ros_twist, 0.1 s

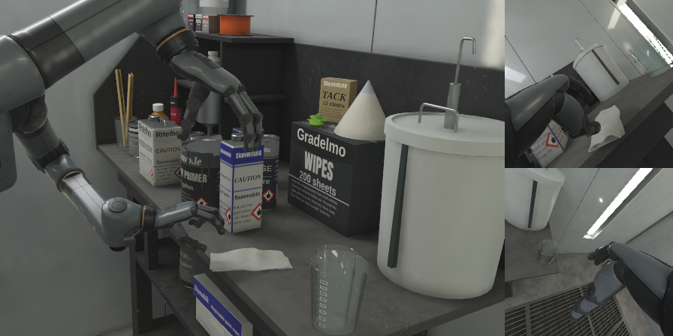R 595 38 401, 0 0 -100, 100 0 0, 96, tips 17 -13 122, 29 106 123, 6 107 125, -18 107 121. L 472 340 73, 69 29 -67, -61 -26 -75, 44, tips 17 -17 124, 26 -78 124, 6 -77 125, -13 -40 67. Camera 857 -715 598, -25 92 -30, 96 27 3

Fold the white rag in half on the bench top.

right_twist: {linear: {x: 0.000, y: 0.000, z: 0.000}, angular: {x: 0.00, y: 0.00, z: 0.00}}
right_gripper: {position: 0.096}
right_thumb: {thumb_x: 0.000, thumb_y: 0.000, thumb_z: 0.000}
right_index: {index_x: 0.000, index_y: 0.000, index_z: 0.000}
right_middle: {middle_x: 0.000, middle_y: 0.000, middle_z: 0.000}
right_ring: {ring_x: 0.000, ring_y: 0.000, ring_z: 0.000}
left_twist: {linear: {x: 0.059, y: 0.044, z: 0.020}, angular: {x: -0.26, y: 0.67, z: -0.01}}
left_gripper: {position: 0.060}
left_thumb: {thumb_x: 0.000, thumb_y: 0.000, thumb_z: 0.000}
left_index: {index_x: 0.000, index_y: 0.000, index_z: 0.000}
left_middle: {middle_x: 0.000, middle_y: 0.000, middle_z: 0.000}
left_ring: {ring_x: 0.000, ring_y: 0.000, ring_z: 0.000}
